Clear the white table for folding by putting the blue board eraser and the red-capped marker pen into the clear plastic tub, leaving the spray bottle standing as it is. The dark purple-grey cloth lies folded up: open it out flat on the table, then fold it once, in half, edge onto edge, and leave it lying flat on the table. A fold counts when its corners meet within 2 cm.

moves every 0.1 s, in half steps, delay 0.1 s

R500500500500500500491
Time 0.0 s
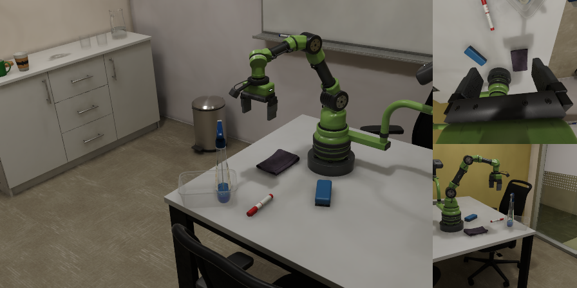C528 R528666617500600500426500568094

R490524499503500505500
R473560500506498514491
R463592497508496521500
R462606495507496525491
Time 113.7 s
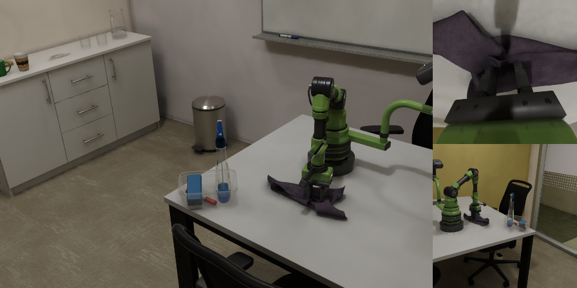C528 R575735598500600499410500543028

R500420500
R500442500
hold
hold
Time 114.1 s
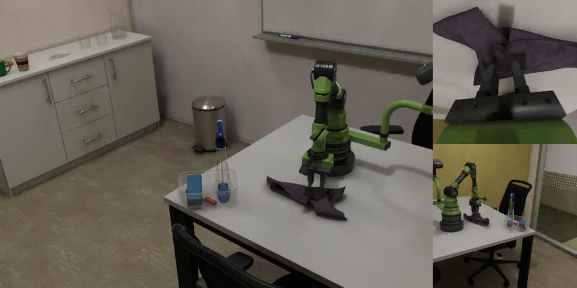C528 R575724598500600499410500543028

hold
hold
R496504501500484500500
R491506502500468500500
R487510502500458500500
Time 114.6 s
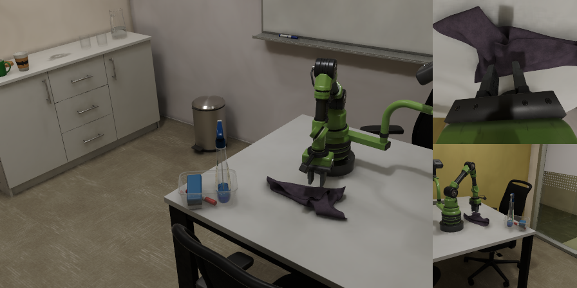C528 R574724598500600499408500539028

R487510502502454501500
R487510502502454501500
R489510503500454500497
R489510503500454500497
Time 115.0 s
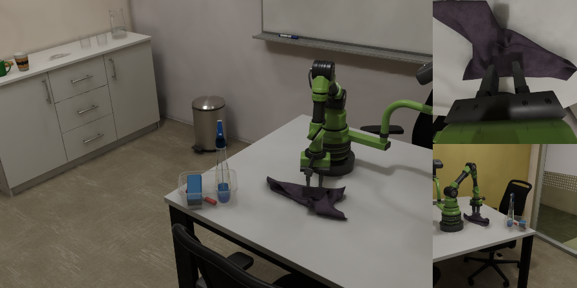C528 R572726599500600500401500513027

R487510502500454500500
R487510502500454500500
R487510502500454500500
R487510502500454500500
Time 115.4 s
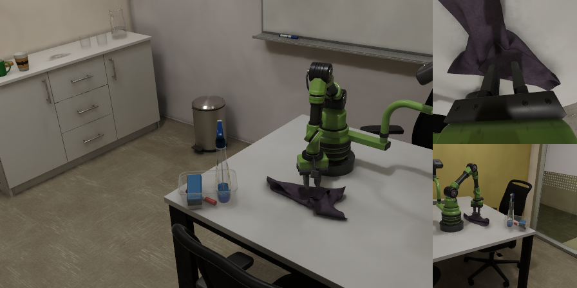C528 R570728599500600500401500485025

R487510502500454500500
R487510502500454500500
R489510503500454500497
R489510503500456500500
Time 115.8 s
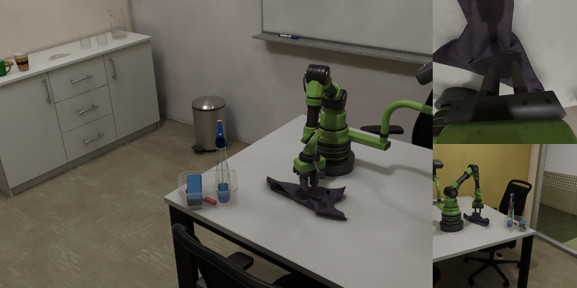C528 R568730600500600500409500458025

R487510502500456500500
R487512502500456500500
R489512501500454500500
R491512502500454500500
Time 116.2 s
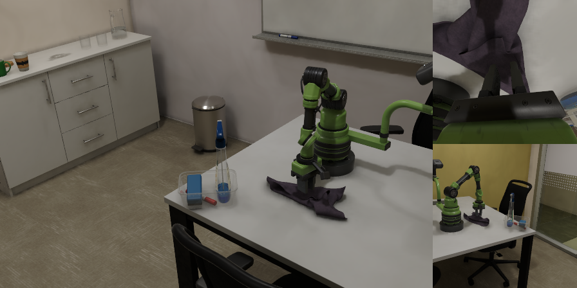C528 R565732600500600500426500433022

R491512502499456502500
R491520502499468502500
R493530502500482500500
R496540501
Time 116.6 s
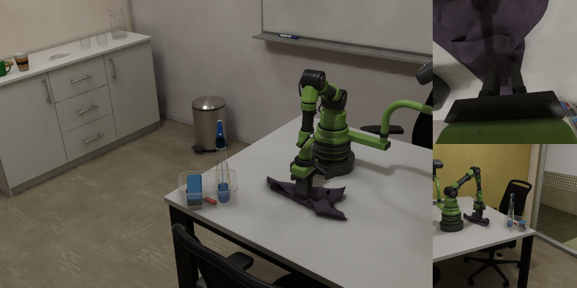C528 R564734600500600500441500419022

R498540501
R498528499
R500514500499500502497
R500504500500500500508
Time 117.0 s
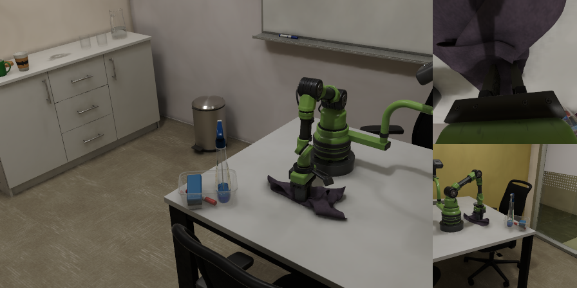C528 R564740600500600500442500418022

hold
hold
hold
hold
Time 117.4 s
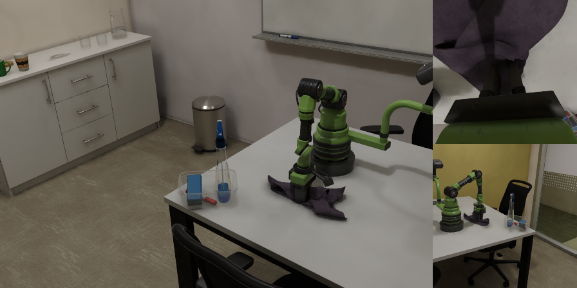C528 R564740600500600500442500418020

hold
R500504500500500500494
hold
hold
R500504500500502500495
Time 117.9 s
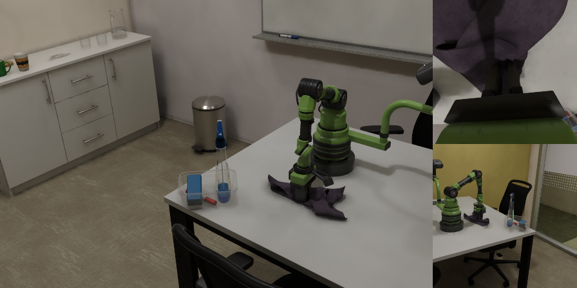C528 R564740600500600500443500418015

hold
R502506501500500500497
R502506501500500500500
R501504502500500500497
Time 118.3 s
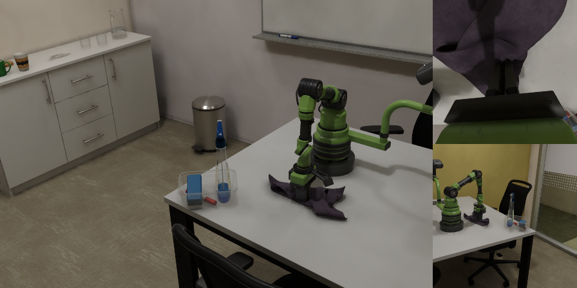C528 R564740600500600500442500418006

hold
hold
hold
hold
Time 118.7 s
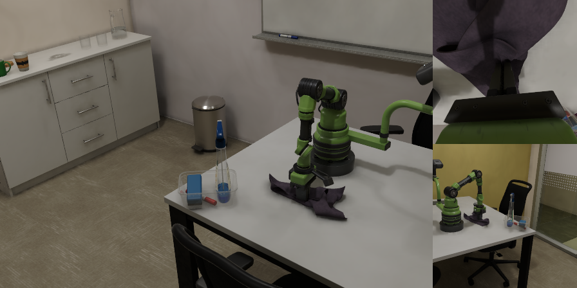C528 R564740600500600499442499418003

hold
R502496501
R498484499500502500500
R489468495500510500500
R476454489500522500500
R463446483500530500500
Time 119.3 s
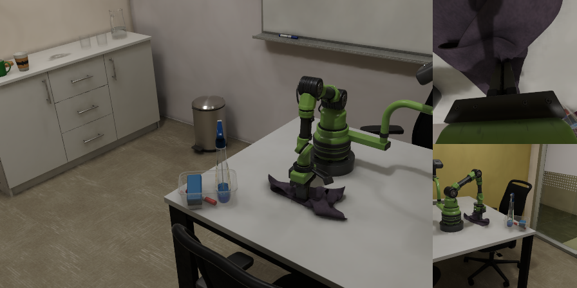C528 R563737600500600499440499420003

R458440479500536500500
R455438476500538500500
R456442478500538500500
R469460484500526500500
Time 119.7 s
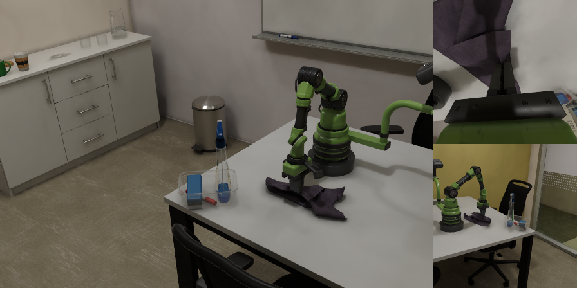C528 R555725596500600500423500437003

hold
hold
hold
R500500500
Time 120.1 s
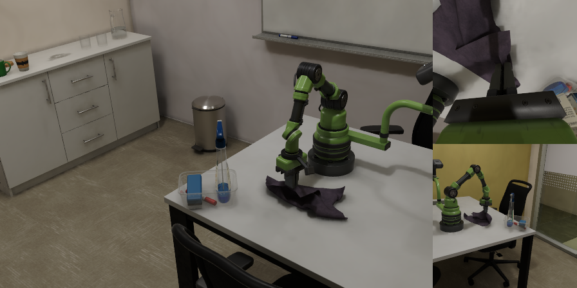C528 R553723595500600500419500441003

hold
R500500500500502500500
R496500499500506500500
R485502493500518500500
R472506487500532500500
R463508485500542500500
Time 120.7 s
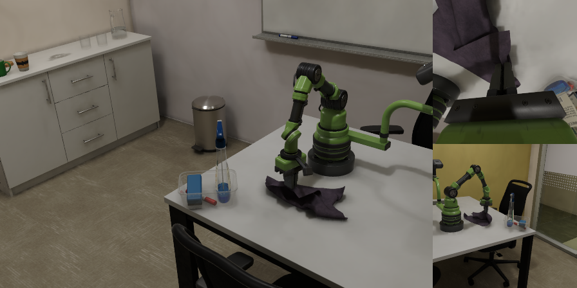C528 R551723594500600500414500448003

R459510483500546500500
R459510483500548500500
R459512483500546500500
R459512483500546500500
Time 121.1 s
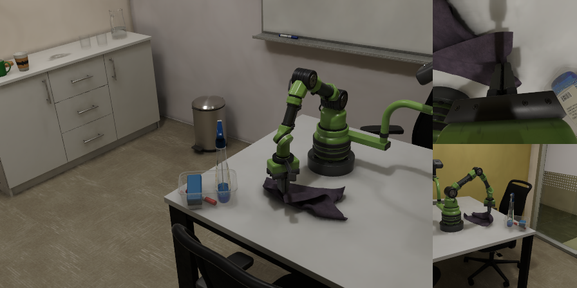C528 R543725590500600500403500477003

R459516483500546500500
R455522482500548500500
R451530481499548502500
R448536480499546502500
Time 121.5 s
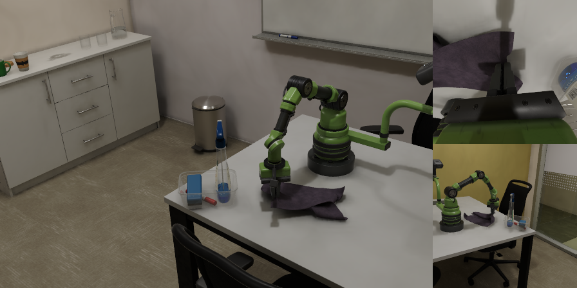C528 R535729587500600500400500505003

R445542481499546502500
R445546481500546500500
R449544482500544500500
R466530488500530500500
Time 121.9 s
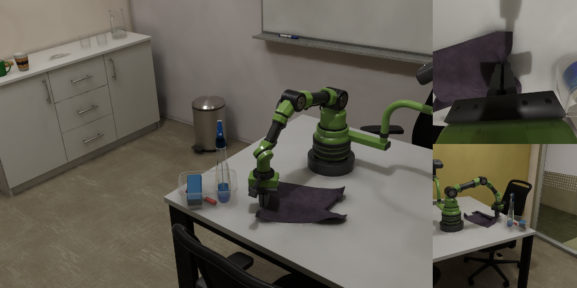C528 R527736584501600500404500529003

R483516495499514502540
R494504498499504502540
R498500499499500502540
R500500500500500500521
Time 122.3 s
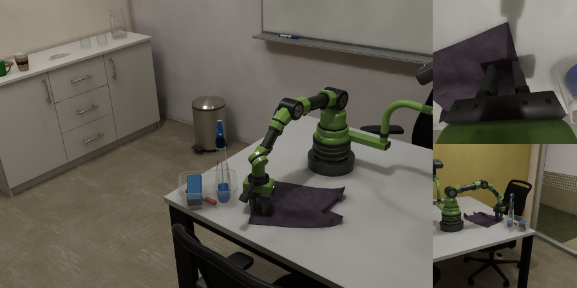C528 R525738584500600500406500535050

hold
hold
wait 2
R501460498
R507422496500500500494
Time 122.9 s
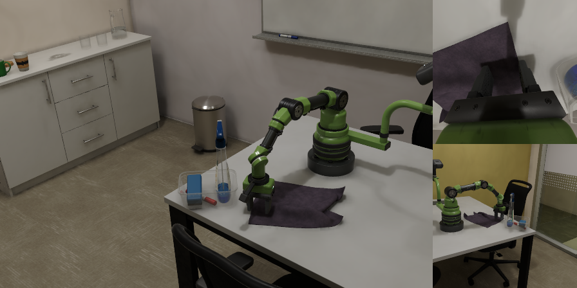C528 R525737584500600500406500535050

R533406489500498500500
R562424481500496500494
R590452473
R604474469500496500494
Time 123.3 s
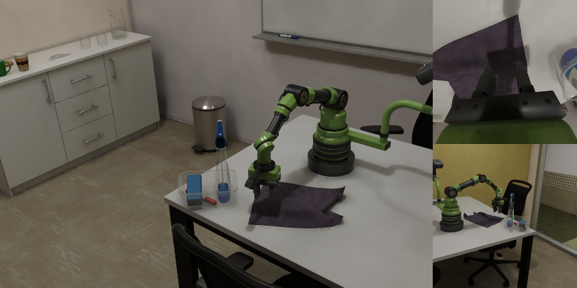C528 R533723581500600500406500534038

R612488467500496500500
R615492466501496498494
R617492466501496498500
R610492467501496498497
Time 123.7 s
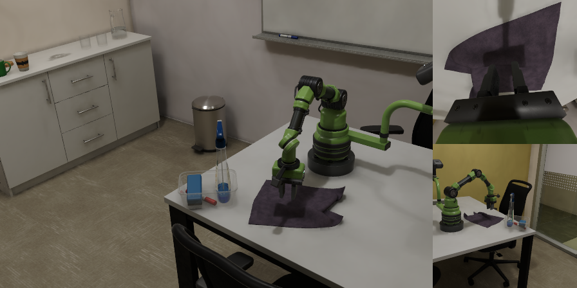C528 R553721575500600500405499531026

R578496478
R541498487
hold
hold
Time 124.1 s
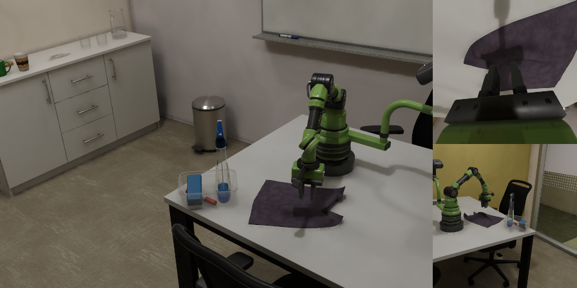C528 R563720572500600500405500530023

hold
R542512492500502500500
R584526484500506500503
R615544480500508500500
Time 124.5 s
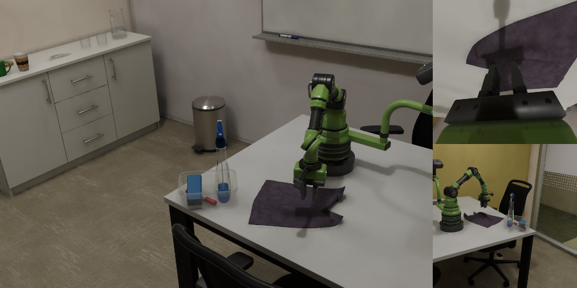C528 R568722571500600500405500531026

R608560481500508500500
R575576487
R540586493
R513578498
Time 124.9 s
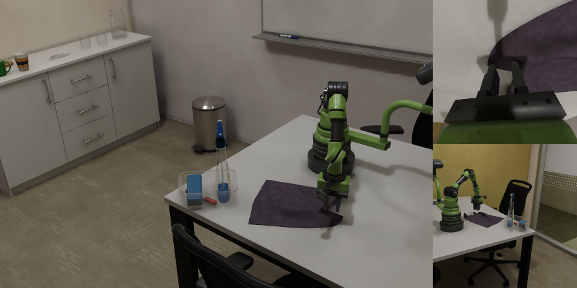C528 R583734569499600501406499535026

R502560499
R500534500
hold
R500506500
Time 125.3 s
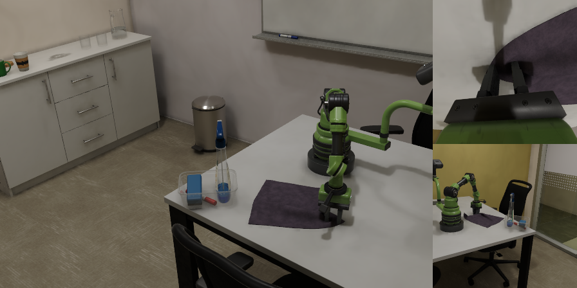C528 R583741568500600500406499535026

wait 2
R499506502500500500494
hold
R501506502501500498494
hold
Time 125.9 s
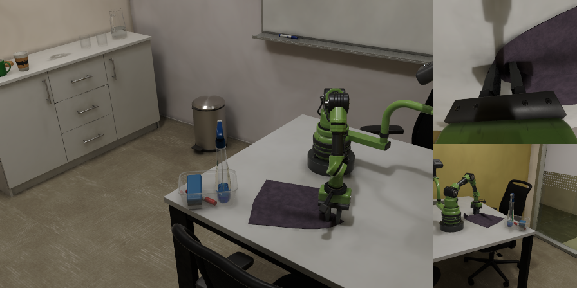C528 R583741568499600500406499535015

R502506501501500498495
hold
R501506502500500500497
hold
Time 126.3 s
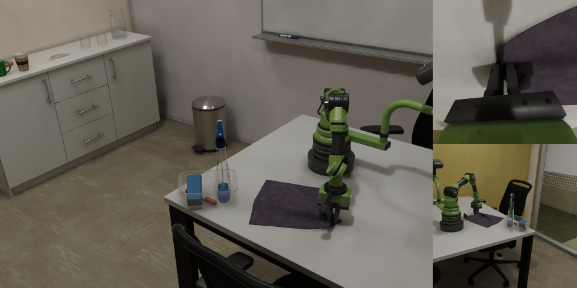C528 R583741568500600500406500535005

R501506502501500498497
hold
hold
hold
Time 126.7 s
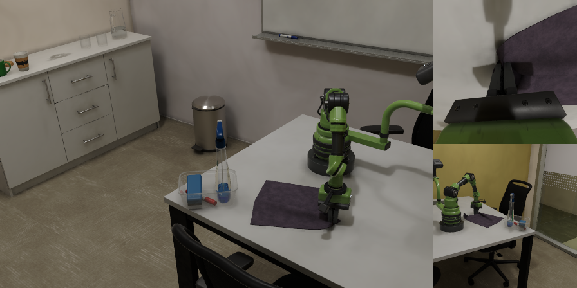C528 R583741568500600499406500535003

R501496502
R500486500502502501504
R501476490502512501500
R503468478500526500500
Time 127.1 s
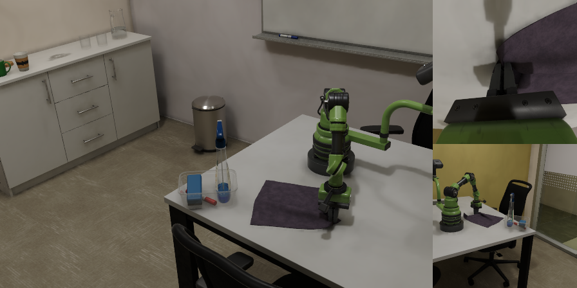C528 R583738568500600500408500539003

R503466470500536500500
R504470466500542500500
R505480464500544500500
R503492461500544500500
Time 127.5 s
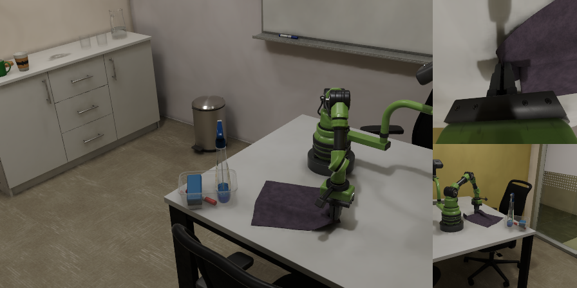C528 R584734563500600500418500557003

R503506461500544500500
R504516459498544499500
R504526459498544499500
R504530459498540499500
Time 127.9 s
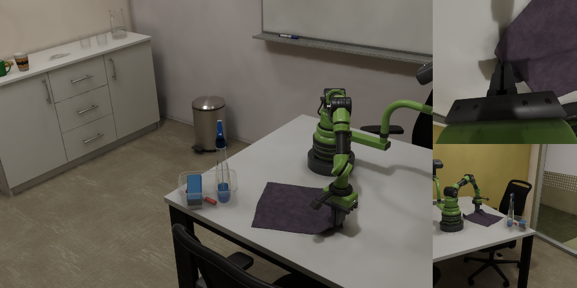C528 R585737555500600500438500579003

R502522471500528500500
R503512484500514500540
R501502496500506500540
R501500498500502500535
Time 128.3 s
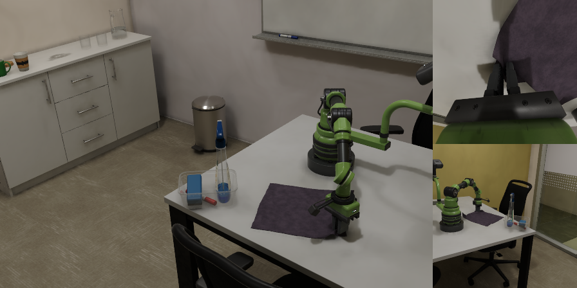C528 R585739552500600500446500584031

hold
hold
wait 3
R499458504
R500418508500502500497
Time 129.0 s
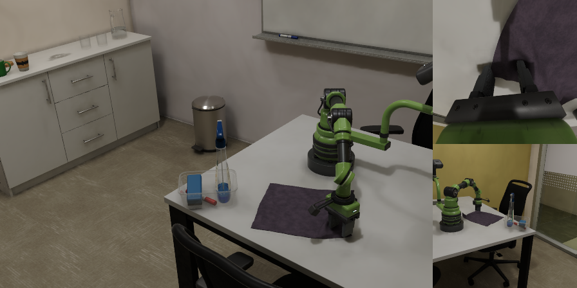C528 R585738552500600501446500584045

R502406528498512501500
R506426550500522500496
R508458576500534500500
R509478588502542501497
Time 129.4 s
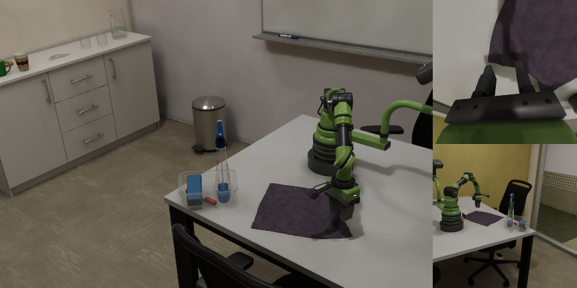C528 R586725557500600500453500588039

R508490598502546501500
R509494601500546500497
R509494601501546498500
R511496602501546498496
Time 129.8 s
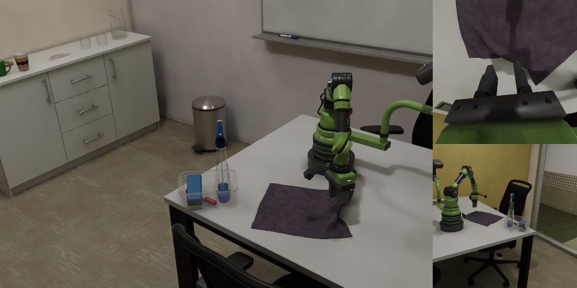C528 R587722576500600499481501598033

R511494602502546499500
R511496602502546501497
R509494601502546501500
R509496601502546501497
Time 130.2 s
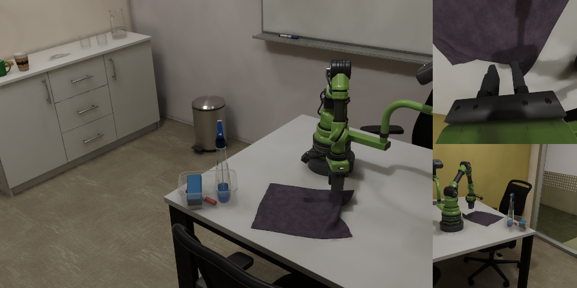C528 R589721591500600499505501600026

R510494599502546501500
R509496593500544500500
R507496565501532498500
R502498534
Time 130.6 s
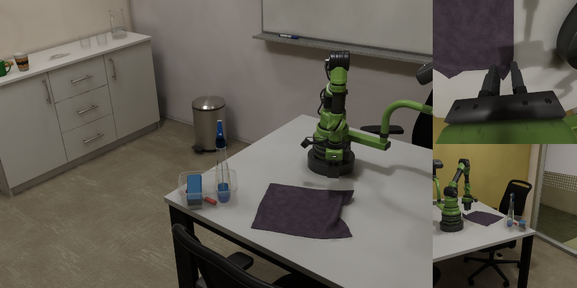C528 R590720608500600499531501595023

hold
R499500502
hold
hold
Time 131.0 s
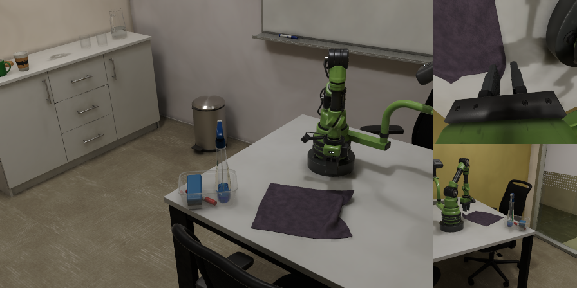C528 R590720610500600500535500594023

R500500500500500500500
R504504495500498500500
R527520473500486500500
R554538447500474500503
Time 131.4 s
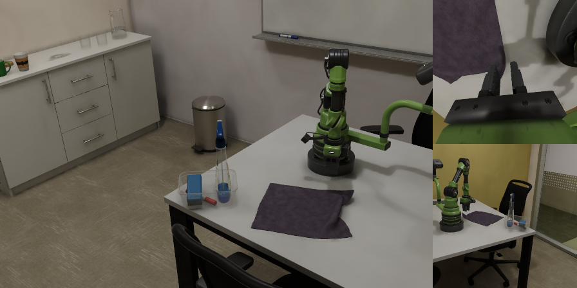C528 R591721609500600500533500594023

R569554431500466500500
R569562431500466500500
R549570450500474500500
R527574473
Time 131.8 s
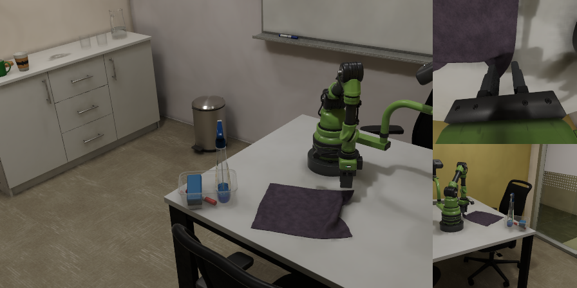C528 R602731598500600500515500599026

R509566490
R503552497
R501530498
R500514500
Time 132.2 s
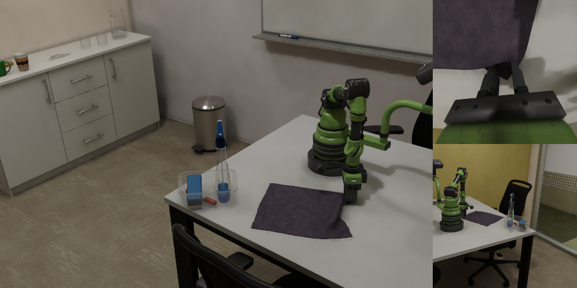C528 R603741597500600500513500599026

hold
hold
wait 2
R500506500500500500494
hold
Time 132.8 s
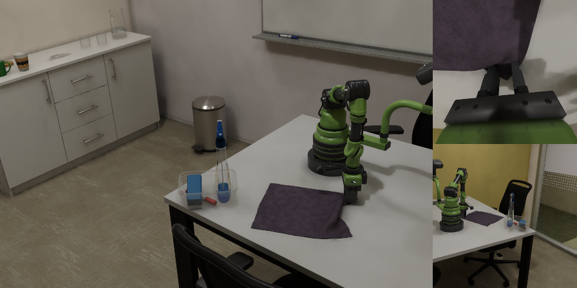C528 R603741597500600500513500599020

R500506500500500500494
hold
R499506502500500500495
hold
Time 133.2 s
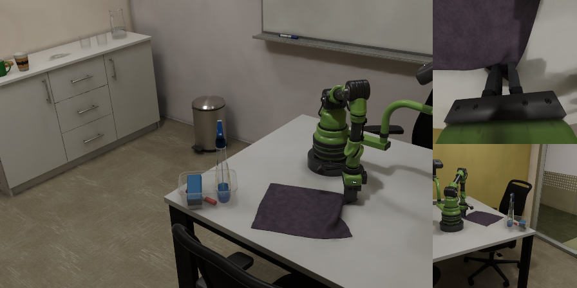C528 R603741597500600500513500599010

R499506502500500500497
hold
R500506500500500500497
hold
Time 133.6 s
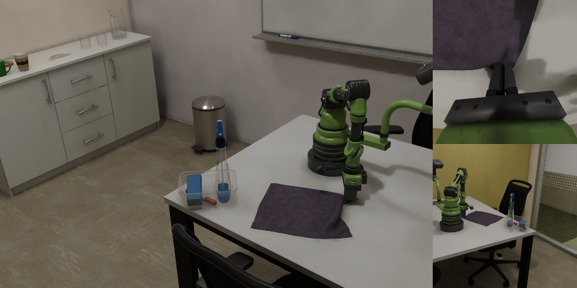C528 R603741597500600500513500599003

hold
hold
R500494500
R501480502501498498504
R508452509501484498500
